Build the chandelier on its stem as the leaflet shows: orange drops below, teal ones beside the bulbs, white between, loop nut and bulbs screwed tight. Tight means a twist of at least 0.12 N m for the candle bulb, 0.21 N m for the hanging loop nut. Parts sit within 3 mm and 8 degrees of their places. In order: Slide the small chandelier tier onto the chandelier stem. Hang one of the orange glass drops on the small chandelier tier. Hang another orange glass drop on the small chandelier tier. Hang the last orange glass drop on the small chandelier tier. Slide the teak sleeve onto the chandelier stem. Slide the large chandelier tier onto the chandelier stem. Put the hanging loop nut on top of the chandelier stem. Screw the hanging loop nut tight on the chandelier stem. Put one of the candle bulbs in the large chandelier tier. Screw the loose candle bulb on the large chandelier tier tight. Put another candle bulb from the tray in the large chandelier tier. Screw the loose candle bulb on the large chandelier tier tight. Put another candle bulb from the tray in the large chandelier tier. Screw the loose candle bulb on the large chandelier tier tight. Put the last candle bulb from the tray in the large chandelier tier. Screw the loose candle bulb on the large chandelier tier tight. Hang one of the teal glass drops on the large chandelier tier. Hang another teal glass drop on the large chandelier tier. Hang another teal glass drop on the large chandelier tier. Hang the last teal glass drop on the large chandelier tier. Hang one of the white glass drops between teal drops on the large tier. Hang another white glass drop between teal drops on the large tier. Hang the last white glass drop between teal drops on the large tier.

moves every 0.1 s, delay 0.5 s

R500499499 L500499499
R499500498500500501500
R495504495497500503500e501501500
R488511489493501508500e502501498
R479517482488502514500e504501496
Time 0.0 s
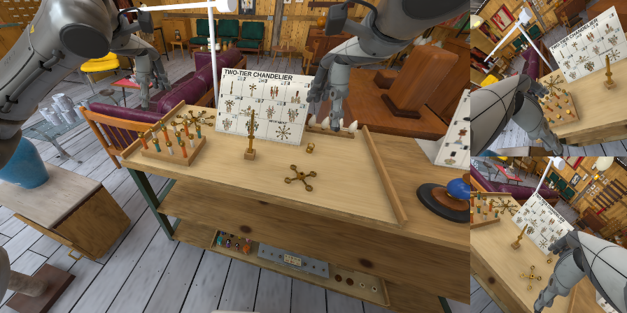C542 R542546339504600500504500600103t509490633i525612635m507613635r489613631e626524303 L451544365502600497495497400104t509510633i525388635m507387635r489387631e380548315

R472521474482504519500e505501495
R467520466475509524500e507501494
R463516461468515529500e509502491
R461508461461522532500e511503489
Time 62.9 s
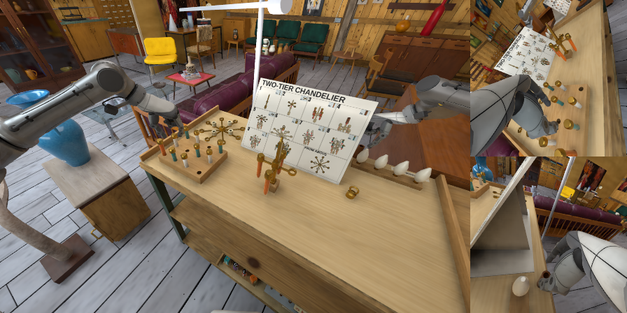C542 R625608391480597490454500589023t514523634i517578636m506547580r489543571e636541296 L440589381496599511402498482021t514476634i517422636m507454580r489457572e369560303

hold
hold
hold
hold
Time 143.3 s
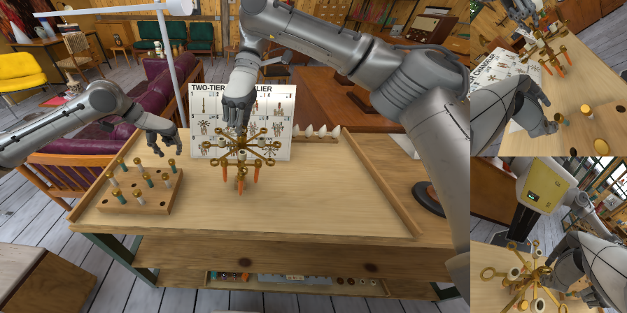C542 R511568355498600502446500416008t516532634i517566636m507547580r489544571e585529329 L446595364498600498402497479021t514475635i516422636m507453580r489456571e366564296

R500499499501550502500t502516494i503483492m500500498r500500498e524469475
R501499499501548502500t503529488i505473485m500500496r500500497
R500498498501547501500t503532485i506471482r500500497
R500498497501548501500t503528486i505474484m500500497r500500497
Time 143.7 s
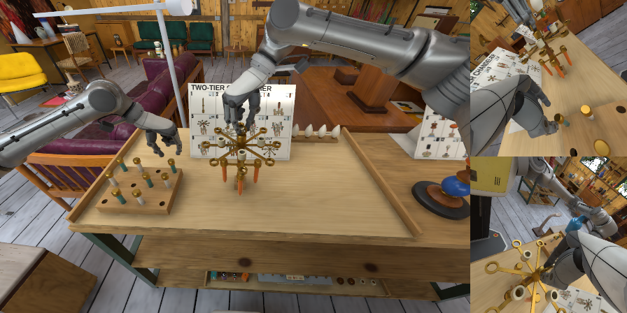C542 R509568352501600503406502465002t516535634i518560636m507547580r489544571e598524323 L446595364498600498402497479021t514475635i516422636m507453580r489456571e365564297

R500498498502549501500t499499501i499503501m500500503r500500503
R500498498502549501500t500512496i501490496m500500501r500500501
R500498498502545501500t499501501i499502501m500500503r500500503
R500498499502539500500t501515495i502488495m500500499r500500499e472487508
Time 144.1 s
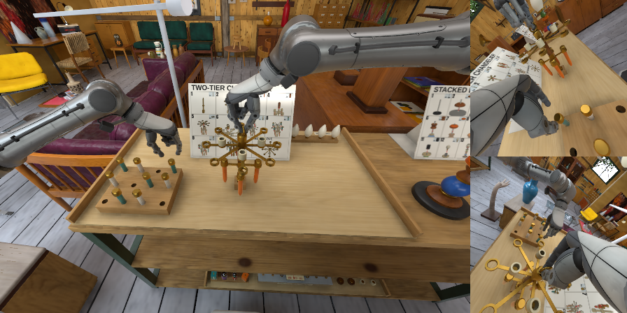C542 R505569351503600502410502544000t517542632i519551633m507547577r489544568e608508311 L446595364498600498402497479021t514475635i516422636m507453580r489456571e365565297

R500499499501534499500t500503500i500501500m500500502r500500502
R500499498501532499500t501516494i502487494m500500499r500500499
R500498498501532500500t503528487i505475486m500500497r500500497e467486506
R500499499500532500500t504532484i507471483
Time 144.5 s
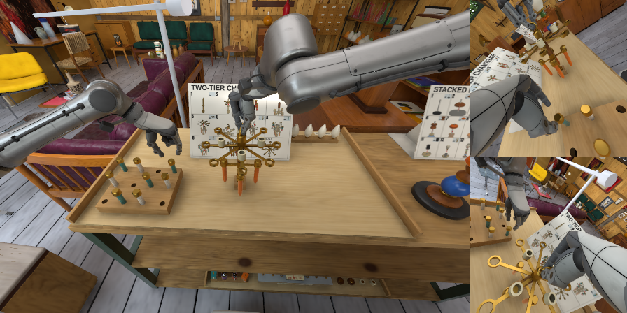C542 R501568352503600501460500592000t517541633i518553634m507547578r489544569e602502312 L446595364497600498402497479021t514475635i516422636m507453580r489456571e365565297

R500498499500532499500t503531484i506471483m500500497r500500497
R500497498501532499500t504531484m500500497r500500497
R500497498501533499500t500502500i500501501m500500505r500500504
R500497499500533499500t501515495i502488495m500500503r500500503e464492502
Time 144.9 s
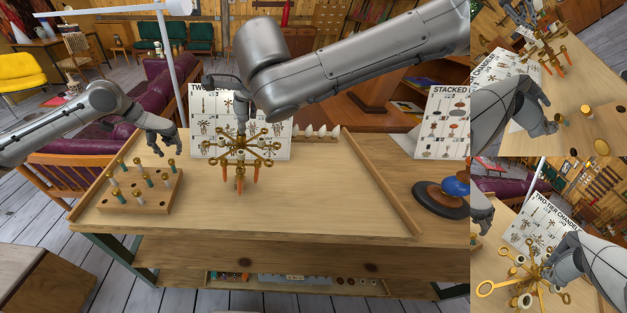C542 R500569355503600500508500600000t517543633i518553634m507547577r489544569e590496314 L446595364497600498402497479021t514475635i516422636m507453580r489456571e365564297

R500498499500524499500t503528487i505475486m500500499r500501500
R500498499501511499500t504535482i505471482r500500497
Rt504534483i505470482m500500497r500500497
Rt504533483m500500497r500500497
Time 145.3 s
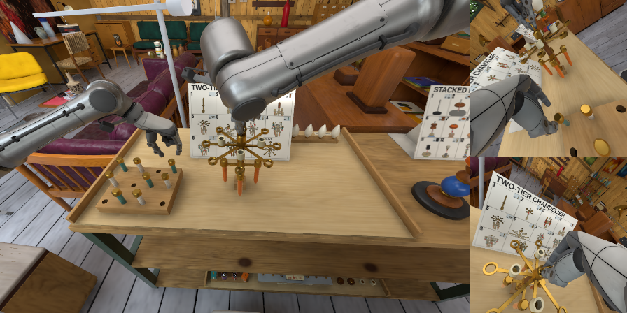C542 R500569357503600498547500588000t517543633i519553634m507547574r489544565e580493315 L446595364497600498402497479021t514475635i516422636m507453580r489456571e366565297

Rt504533483m500500497r500501497
Rt504533483m500500497r500501497
Rt504533483m500500497r500501497
Rt504533483i505471482m500501497
